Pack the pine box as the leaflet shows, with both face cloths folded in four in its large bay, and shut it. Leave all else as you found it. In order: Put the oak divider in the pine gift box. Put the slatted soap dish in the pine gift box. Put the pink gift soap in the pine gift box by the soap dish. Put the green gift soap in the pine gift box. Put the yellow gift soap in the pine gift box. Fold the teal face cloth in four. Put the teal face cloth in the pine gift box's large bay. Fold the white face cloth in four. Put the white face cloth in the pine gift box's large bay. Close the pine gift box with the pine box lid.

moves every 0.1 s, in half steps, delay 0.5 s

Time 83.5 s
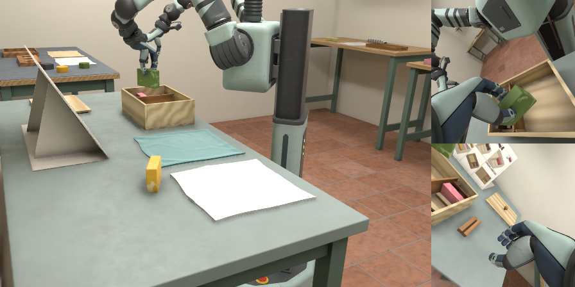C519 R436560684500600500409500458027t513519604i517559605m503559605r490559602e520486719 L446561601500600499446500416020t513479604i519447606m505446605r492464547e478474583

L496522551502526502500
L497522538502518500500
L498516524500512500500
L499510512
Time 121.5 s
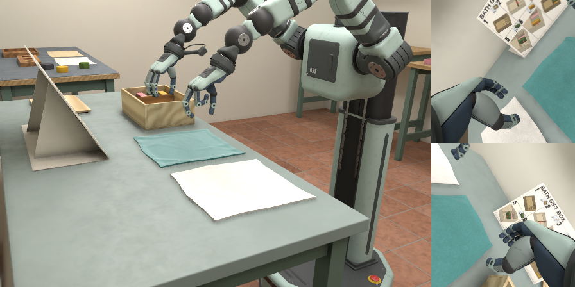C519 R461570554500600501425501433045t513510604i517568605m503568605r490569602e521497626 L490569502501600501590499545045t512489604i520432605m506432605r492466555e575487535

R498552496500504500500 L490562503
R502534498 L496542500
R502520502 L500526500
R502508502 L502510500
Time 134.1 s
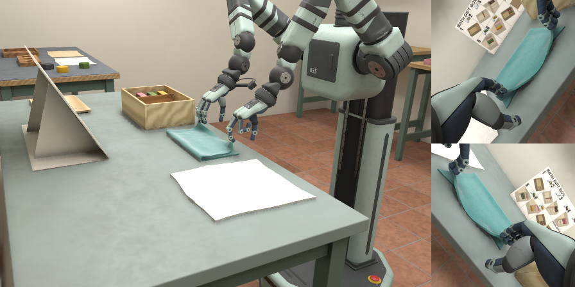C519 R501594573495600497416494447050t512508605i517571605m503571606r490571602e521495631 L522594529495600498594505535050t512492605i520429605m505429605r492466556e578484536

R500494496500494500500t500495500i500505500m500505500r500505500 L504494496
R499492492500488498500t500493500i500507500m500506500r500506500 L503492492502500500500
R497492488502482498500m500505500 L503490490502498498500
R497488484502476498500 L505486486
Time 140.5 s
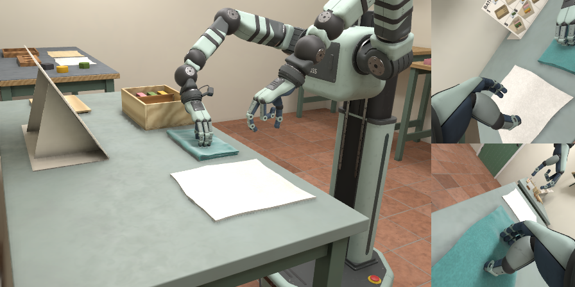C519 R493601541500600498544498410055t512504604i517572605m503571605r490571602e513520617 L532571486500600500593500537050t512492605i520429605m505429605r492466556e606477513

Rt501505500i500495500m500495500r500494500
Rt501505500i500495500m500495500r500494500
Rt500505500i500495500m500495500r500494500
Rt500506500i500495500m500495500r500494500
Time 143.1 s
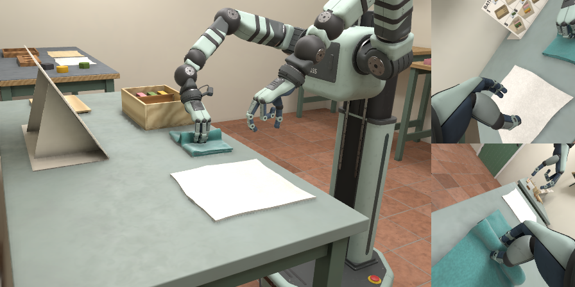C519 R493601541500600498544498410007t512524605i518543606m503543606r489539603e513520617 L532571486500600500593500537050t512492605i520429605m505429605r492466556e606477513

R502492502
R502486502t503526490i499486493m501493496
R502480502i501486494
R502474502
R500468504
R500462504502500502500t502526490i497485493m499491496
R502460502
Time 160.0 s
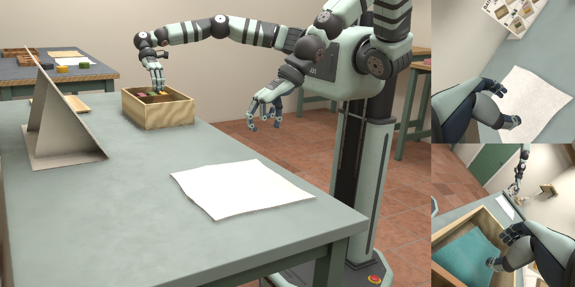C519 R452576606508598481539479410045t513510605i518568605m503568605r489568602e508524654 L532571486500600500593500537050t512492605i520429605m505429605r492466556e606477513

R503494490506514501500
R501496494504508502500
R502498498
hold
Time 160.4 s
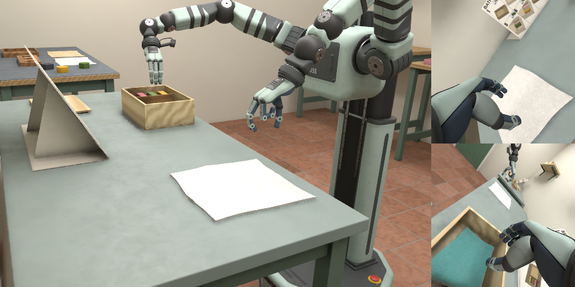C519 R452569602502600492521491403045t513510605i518568605m503568605r489568602e512511655 L532571486500600500593500537050t512492605i520429605m505429605r492466556e606477513

hold
hold
hold
R502498502
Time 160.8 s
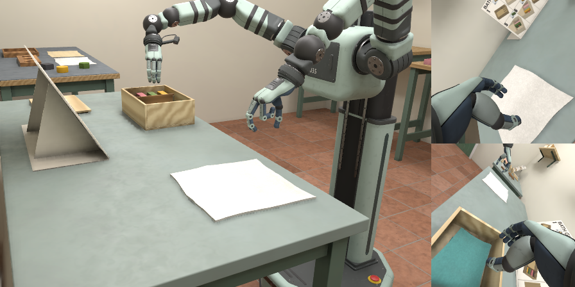C519 R452567600500600496511496401045t513510605i518568605m503568605r489568602e514507655 L532571486500600500593500537050t512492605i520429605m505429605r492466556e606477513

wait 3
R504498498500504500500 L496500502500502500500
R505498494500508500500 L490502505t500494500i500503500m500503500r500500499
R507498485500514500500 L481506508t500499500i500502500m500501500r499500500
R508498477502518500500 L471508509t500496500i500502500m500502500
R509498469502524502500 L459510512t500501500
R511500461502530502500 L449512514t500500499
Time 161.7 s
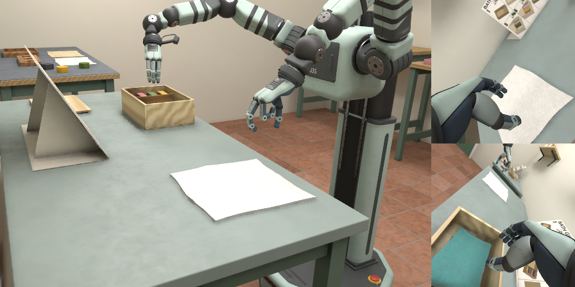C519 R452567600500600496511496401045t513510605i518568605m503568605r489568602e514507654 L532571486500600500593500537050t512492605i520429605m505429605r492466556e606477513

R512502455502536500500 L441516519t500501500r501500500
R510504451504538500500 L435520520
R509504445502538500500 L428522522
R507506443502536500500 L428520522
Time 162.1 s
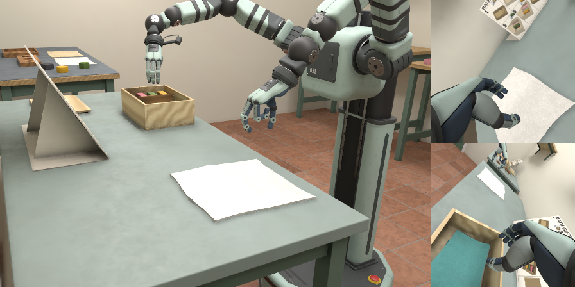C519 R453567597500600497501497400045t513510605i518568605m503568605r489568602e515505655 L527573487500600500593500536046t513489605i520431605m505431605r491466555e602478513

R507510443502536500500 L432520522
R505512441500538500500 L432520522
R504518435500538500500 L430520524500502500500
R500528432500538500500 L428520524
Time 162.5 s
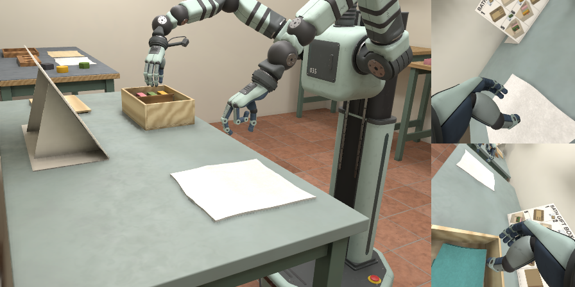C519 R454568589499600499477499403045t513510605i517568605m503568605r489568602e516502653 L515576491500600500593499536046t513490604i520431605m505432605r492466555e591482515

R496540428500538502500 L430522522
R492548430500536502500 L433520520
R492548430500534500500 L439518519
R492546436500532500500 L445514517
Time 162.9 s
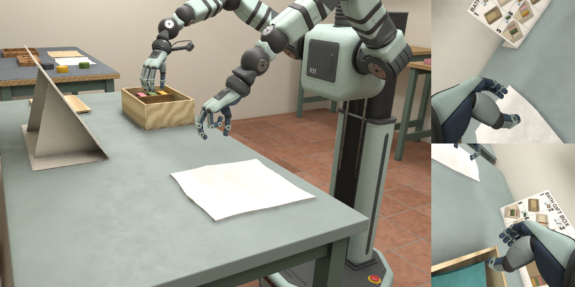C519 R455570577500600500452500412045t513510605i517568605m503568605r489568602e516500645 L500581495501600501593499536046t512490605i520431605m505432605r492466555e579490518

R495540446500526502500 L457512514
R496534456500520502500 L467508513500502502500
R497522470498512502500 L477506510
R500512482498508500500 L487504507
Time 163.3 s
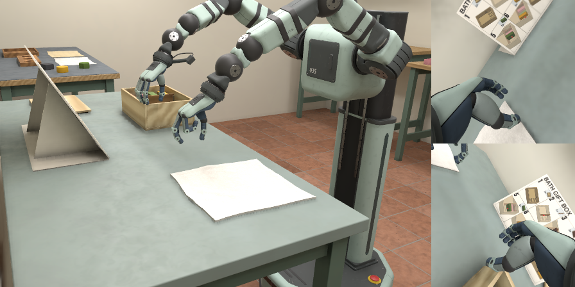C519 R453578562500600501430500429045t513511605i517568605m503568605r489568602e515504630 L485585500501600501594499535046t512490605i520431605m505432605r492466555e569500522

R501504494 L496500504
hold
R502498502
L502498502
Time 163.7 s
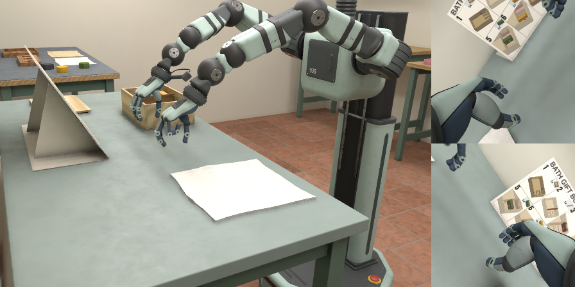C519 R451586551500600501418500442045t513511605i517568605m503568605r489568602e516513615 L475588503501600501594499535046t512490605i520431605m505432605r492466555e563509525

hold
B500506500
B500517500
B499529500
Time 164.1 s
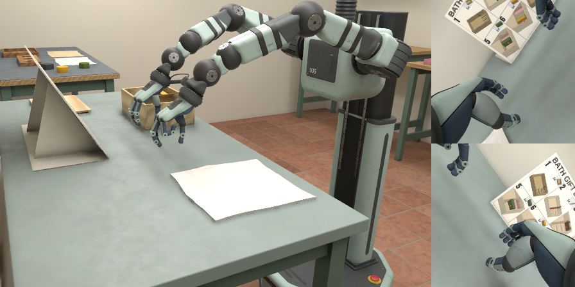C519 R451589548500600500415500447045t513511605i517568605m503568605r489568602e516516611 L472589504500600501594499534046t512490605i520431605m505432605r492466555e562512525

R507496491502500502500 B499540500
B499551500
B499558500
R504500502 B499563500
B499566500
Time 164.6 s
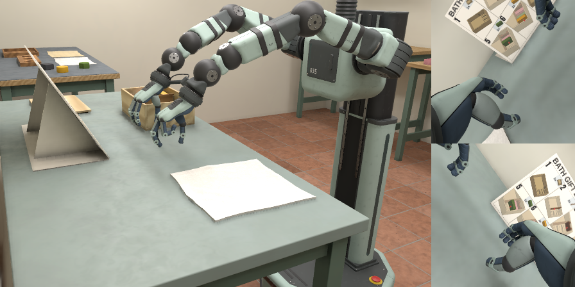C519 R452589546500600499415500447045t513511605i517568605m503568605r489568602e518516609 L473589503501600500594499534046t512490605i520431605m505432605r492466555e563512523

R502498502 B499567500
B499566501
B499561501
B499554500
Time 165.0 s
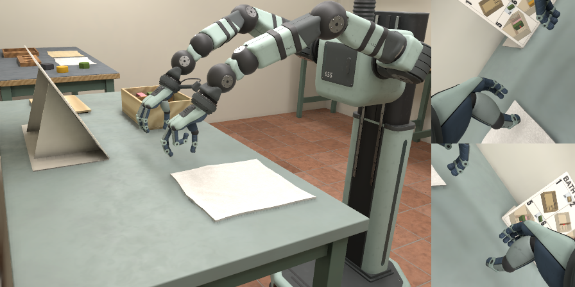C519 R461589528500600500415500447045t513511605i517568605m503568605r489568602e527516591 L483589484500600501594499534046t512490605i520431605m505432605r492466555e572512505

B499546500
B499536500
B500525500
B500512500
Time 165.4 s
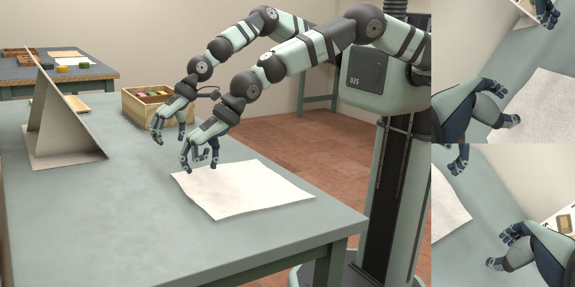C519 R474589503500600500415500447045t513511605i517568605m503568605r489568602e540516566 L496589459500600501594499534046t512490605i520431605m505432605r492466555e585512481

hold
hold
hold
hold
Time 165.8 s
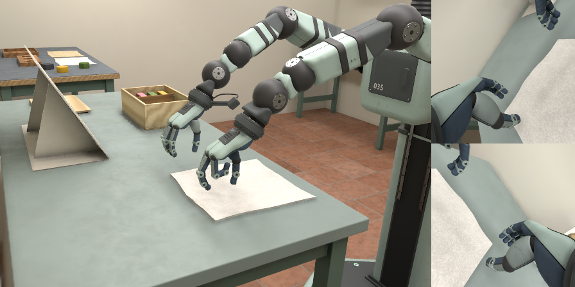C519 R484589485499600501416500447045t513511605i517568605m503568605r489568602e549516549 L505589441500600501594499535046t512490605i520431605m505432605r492466555e594512463

hold
hold
hold
L502498502
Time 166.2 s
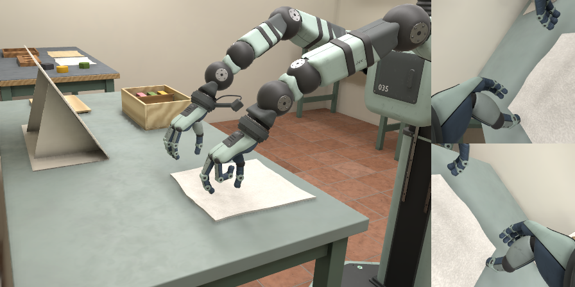C519 R485589482500600501416500446045t513511605i517568605m503568605r489568602e550516546 L506589439500600501594499535046t512490605i520431605m505432605r492466555e595512460

hold
hold
hold
hold
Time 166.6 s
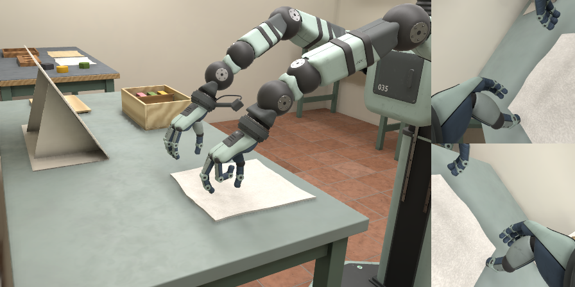C519 R485589482500600501416500446045t513511605i517568605m503568605r489568602e550516546 L506589439500600501594499535046t512490605i520431605m505432605r492466555e595512460

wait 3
R504500502 L504500502
R504504500 L504502502
R504508500 L504506500
R504512500 L504512498
R504518502 L506516497
R504522502498498502500 L506520497498498502500
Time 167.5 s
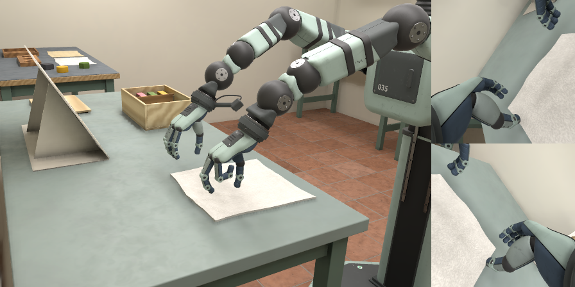C519 R485589482500600500416500446045t513511605i517568605m503568605r489568602e550516546 L506589439500600501594499535046t512490605i520431605m505432605r492466555e595512460

R504526502 L506526499
R504526500 L506528501
R502526500 L504526500
R502524500 L502522500
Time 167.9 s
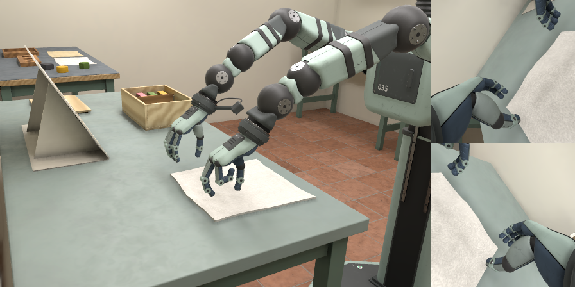C519 R485591482500600500416500446045t513511605i517568605m503568605r489568602e550517546 L506591439500600501594499535046t512490605i520431605m505432605r492466555e595513460

R502520500 L502520502
R504516502 L502514502
R504508502 L504508502
R502504502 L504504502
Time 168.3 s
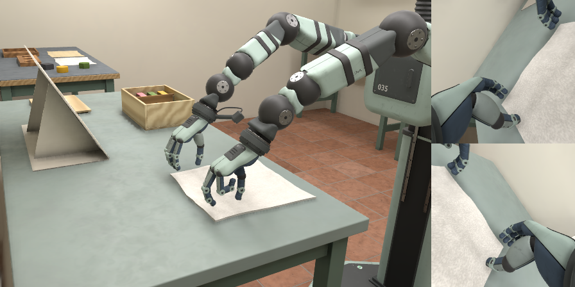C519 R485597482499600500416499446045t513511605i517568605m503568605r489568602e549520546 L507597438499600500594500535046t512490605i520431605m505432605r492466555e594515460

R502502502
hold
hold
hold
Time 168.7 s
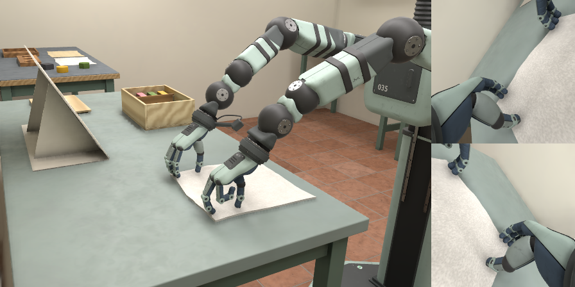C519 R485601482499600500416499446045t513511605i517568605m503568605r489568602e549523545 L507601438500600500594500535046t512490605i520431605m505432605r492466555e594518459

hold
Rm501500500 L504500500t500499500
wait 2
R502500502
Rt500500499m500500499
hold
R502500502498500502500t500503500i500496500m500496500r500496500 Lt500497500i500504500m500504500
R502502502t500505500i500495500r500495500 L502502500500500502500t500495500i500505500m500505500
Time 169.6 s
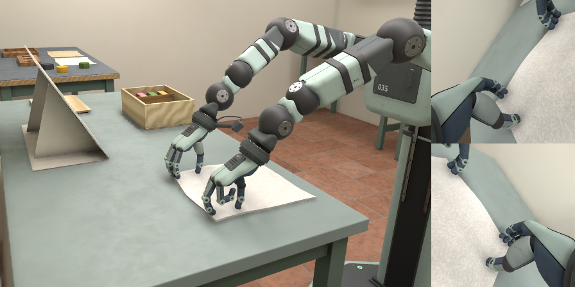C519 R485602482499600500416499446045t513511605i518568605m504568605r489568602e549523545 L507601438499600500594501535045t513489605i520431605m505432605r492466555e594518459

Ri500495500m499496500r500495500 Li500505500m500505500
R502502502t500505500i500495500m499495500r500495500 L504502500t500495500i500505500m500505500
Ri500495500m500495500r500495500 Lt500495500i500505500m500505500
Rt500504500i500495500r500495500 Li500505500m500505500
Rt500504500i500495500m500495500r500494500 L502502500t500495500i500505500m500505500
Rt500504500i500495500m500495500r500494500 Lt500495500i500505500m500505500
Rt500504500i500495500m500495500r500494500 Lt500495500i500505500m500505500
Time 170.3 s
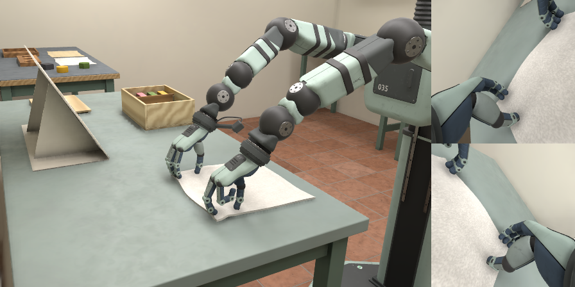C519 R485602482498600499416498446038t513513604i518564605m504564605r489564602e548523545 L507601438498600500594501535038t513486605i520436605m505436605r492466555e594518459

Rt500504500i500495500m500495500r500494500 Lt500494500i500506500m500505500
Rt500505500i500495500m500495500r500494500 Lt500494500i499506500m500505500
Rt500505500i500494500m500495500r500494500 Lt500494500i499506500m500505500
Rt500505500i500494500m500495500r500494500 Lt500494500i500506500m500505500
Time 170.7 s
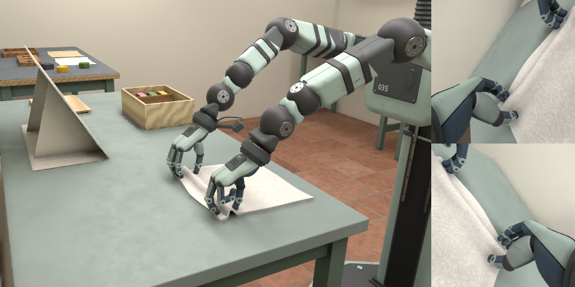C519 R485602482498600499416498446031t513516604i518559605m504560605r490559602e548523545 L507601438498600500594501535030t513483605i520440605m505441605r492466555e594518459

Rt500505500i500494500m500495500r500494500 Lt500493500i500506500m500505500
Rt500505500i500494500m500495500r500494499 Lt500493500i500507500m500505500
Rt500506500i500493499m500495500r500494499 Lt500493499i500507499m500505500
Rt500506500i500493499m500495500r500495500 Lt500492499i499508498m500506500
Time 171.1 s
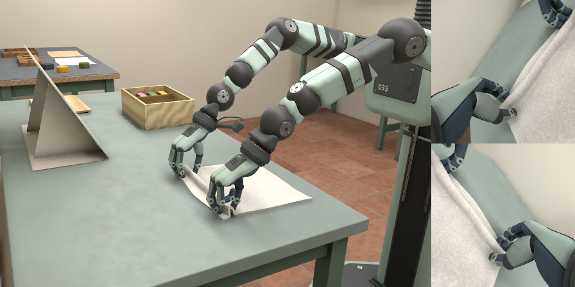C519 R485602482498600499416497446020t513520604i518553606m504553605r489550603e548523545 L507601438498600500594501535017t513477605i520447606m505448605r492466555e594518459

Rt500506500i500494498m500495500 Lt500493499i499507498m500507499
Rt500508499i499494498m500495499 Lt500495499i499503499m499507499
Rt500503499m500494499 Lt500490497i498505498m499505497
Rt500509498i499497499m500498499 Lt501484495i498507497m499507496r500500498
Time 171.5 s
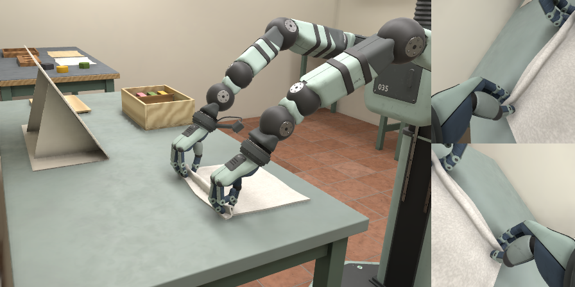C519 R485602482498600499416497446009t513525605i518547606m504547605r489543602e548523545 L507601438498600500594501535006t512471605i520453606m506453606r492466555e594518459

Rt501513496i499494498m500497498 Lt501481494i498507497m499508495
Rt501516495i499493497 Lm499508496r500500497
hold
Lr500500498
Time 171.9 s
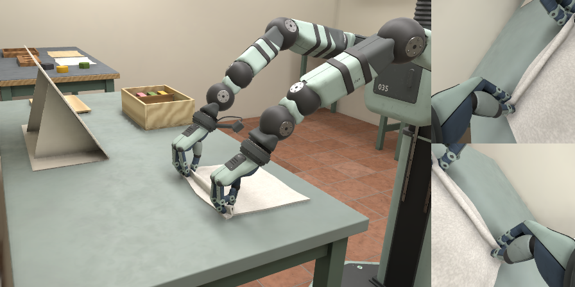C519 R485602482498600499416497446003t513527606i518543606m504543606r489538603e548523545 L507601438498600500594502535003t513472606i521457606m506456607r492466555e594518459

Lr500500498
Lr500500498
Lr500500498
Lr500500498
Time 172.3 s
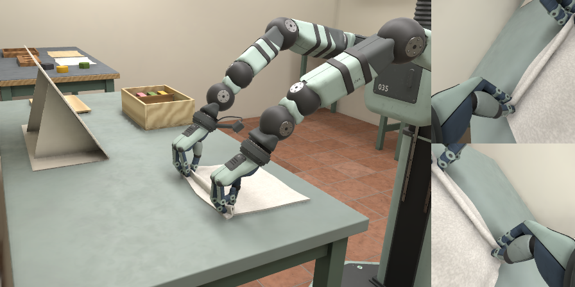C519 R485602482498600499416497446001t513528605i518542606m503542606r489538603e548523545 L507601438498600500594502535001t512471606i521459605m506456606r492466553e594518459

R502502502t502519493i499489496m501495497 L504502500t502476492i496509497m498510495r500499498
R502498504t503524490i499486494m501493496 L504498502t503471488i496511495m498513493
R504490504t503525490 L506492501498500502500t503471488i496512495
R506482505498500502500 L508482501r499499499
R511472507498500504500 L510472503498500504500
R513464509498500504500t504524490 L517464507
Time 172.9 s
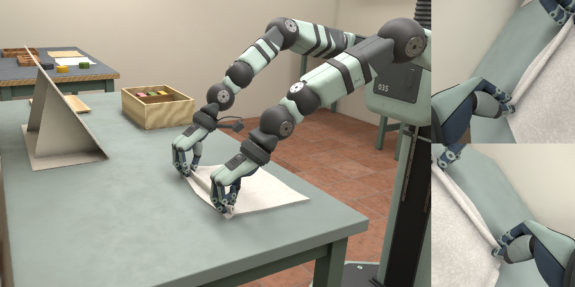C519 R485602482498600499416497446001t513529605i518543606m503542606r489538603e548523545 L507601438498600500594502535001t512471606i521459605m506456606r492466549e594518459

R517460511496500504500 L521462508498500504500r500499499
R521464512496500504500 L523464508496500504500
R525468516497500506500 L525468510497500506500
R527470516497500506500 L527470514499500506500
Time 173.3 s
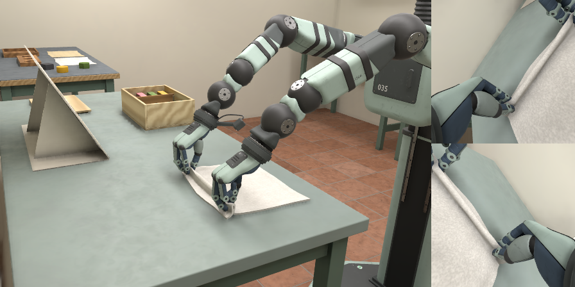C519 R486600482498600499416497446000t511530605i514543605m504542605r489538603e548521546 L508600438498600500594502535000t512470606i520458606m506457606r492465548e594516459

R530472517497500506500 L531474515499500506500
R532476519497500506500 L536478517497500508500
R534482521495502506500 L538484517497500508500
R536492521495502506500 L540490517497500508500
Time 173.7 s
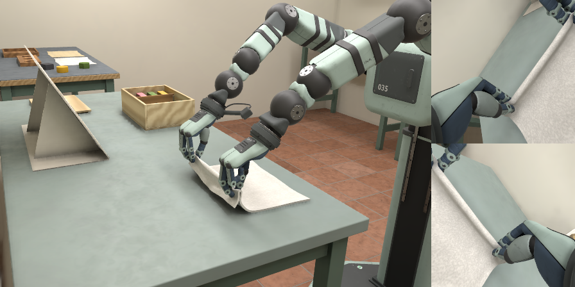C519 R490592484494600496416493446000t511530605i514543605m504542605r489538603e549514551 L511592440494600498593506535000t512470606i519458606m506457606r491464547e597508460

R538498521495500508500 L540496517497500508500
R540500521497500508500e498492524 L540498519497500508500
R538500521497500506500e498494522 L538500519497500506500
R538502521497500506500 L538502519497500506500
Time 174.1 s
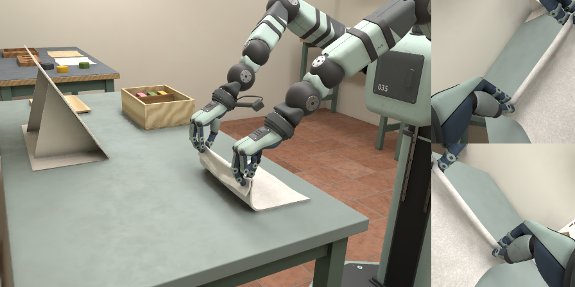C519 R496587487489599493417487446000t511530605i514543605m504542605r489538603e550506557 L518587444488599496593512535000t512470606i519458606m506457606r491464547e602499461

R536508521497500506500 L538508517497500506500
R534516519497500506500 L535514515497500506500
R532522517497500506500 L531522513499500506500t503472488
R527528516496500504500 L529526514499500506500
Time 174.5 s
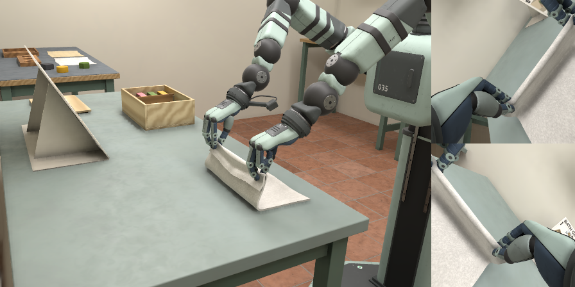C519 R503587491484598490418481447000t511530605i514543606m504542605r489538603e551502562 L525586447483598494592518535000t512470606i519458606m506457606r491464547e606493462

R525530514 L527530512
R523530514 L525532510
R521528512 L521530510
R517526511 L519524508
